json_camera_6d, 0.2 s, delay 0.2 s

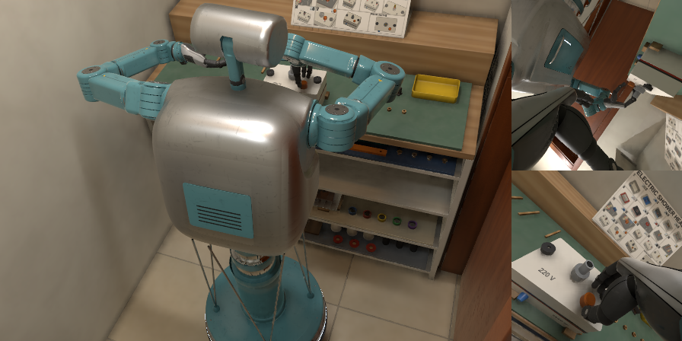R 156 -305 1639, 10 66 74, 40 -71 58, 37, tips 15 21 124, 21 73 125, 4 73 125. L -105 -410 1634, 89 -46 0, -39 -74 55, 96, tips 15 22 118, 21 -116 118, 4 -117 120. Base. Camera 1984, -10 -66 -74
{"right": {"position": [0.156, -0.305, 1.639], "rotation": [-0.910, -0.239, 0.339, 0.402, -0.712, 0.576], "gripper": 0.037, "thumb": [0.015, 0.021, 0.124], "index": [0.021, 0.073, 0.125], "middle": [0.004, 0.073, 0.125]}, "left": {"position": [-0.105, -0.410, 1.634], "rotation": [0.250, 0.487, 0.837, -0.388, -0.742, 0.547], "gripper": 0.096, "thumb": [0.015, 0.022, 0.118], "index": [0.021, -0.116, 0.118], "middle": [0.004, -0.117, 0.120]}, "base": [0.000, 0.000, 0.000]}

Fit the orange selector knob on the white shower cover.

{"right": {"position": [0.155, -0.308, 1.635], "rotation": [-0.910, -0.239, 0.339, 0.402, -0.712, 0.576], "gripper": 0.037, "thumb": [0.015, 0.021, 0.124], "index": [0.021, 0.073, 0.125], "middle": [0.004, 0.073, 0.125]}, "left": {"position": [-0.105, -0.410, 1.634], "rotation": [0.250, 0.487, 0.837, -0.388, -0.741, 0.548], "gripper": 0.096, "thumb": [0.015, 0.022, 0.118], "index": [0.021, -0.117, 0.118], "middle": [0.004, -0.117, 0.119]}, "base": [0.000, 0.000, 0.001]}
